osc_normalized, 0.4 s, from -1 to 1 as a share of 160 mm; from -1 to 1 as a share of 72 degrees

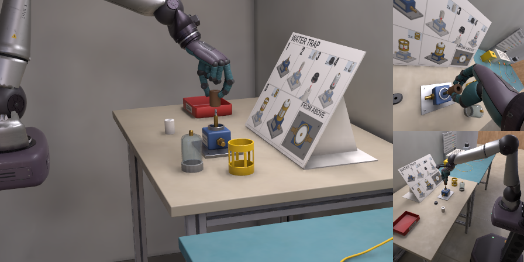R 583 2 152, 0 0 -100, 80 -60 0, 20, tips 15 28 124, 24 61 126, 6 64 125, -10 42 56, -22 42 51. Base. Camera 137 -1566 494, 23 94 -26, 97 -25 -3

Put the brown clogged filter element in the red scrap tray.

[0.017, 0.086, 0.016, 0.000, 0.001, 0.014, 0.90, 0.000, 0.000, 0.000, 0.000, 0.000, 0.000, 0.000, 0.000, 0.000, 0.000, 0.000, 0.000, 0.000, 0.000, 0.000, 0.000, 0.000, 0.000]
